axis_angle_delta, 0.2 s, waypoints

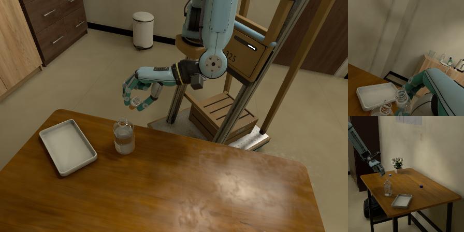R 699 229 179, 52 -8 -85, 63 -64 44, 21, tips 15 26 125, 24 61 125, 7 64 126, -10 42 56, -22 42 51. Camera 880 635 576, -45 -55 -71, -83 55 10

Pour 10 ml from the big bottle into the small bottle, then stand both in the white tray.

position: -1.3 1.8 -0.4; rotation: 0.99 -0.04 -0.12 8.1; gripper: 0.6; thumb: 0.1 1.2 -0.3; index: -0.1 -0.5 -0.1; middle: 0.0 -0.7 -0.2; ring: 0.0 0.0 0.0; little: 0.1 0.0 0.1
